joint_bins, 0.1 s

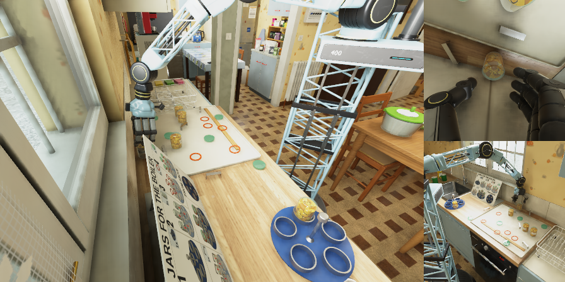R joints 51 77 -9 57 26 35 -134, 608 -742 116, 22 -12 -97, 48 88 0, 73, tips 0 -50 176, 30 47 178, 0 47 178, -30 47 178. Torso joints 874. Camera 1113 -154 589, -75 -34 -57, -43 90 2

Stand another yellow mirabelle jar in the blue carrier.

129 131 129 127 128 126 127 124 128 128 128 128 128 128 128 128 128 128 128 128 128
